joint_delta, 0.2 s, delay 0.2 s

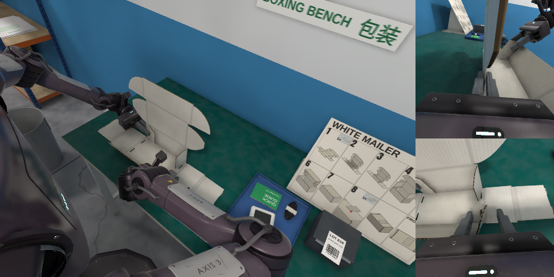R joints 63 16 -109 108 -30 -72 -49, 405 85 63, 67 23 -70, 27 -96 -5, 50. L joints 43 59 -93 56 12 78 -123, 469 315 48, 18 -97 -19, -98 -19 6, 5. Torso joints 756. Base. Camera 174 -284 732, 50 46 -74, 74 -66 9

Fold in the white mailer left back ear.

R477448508400498502490500 L502501497501501498498499 B500500500
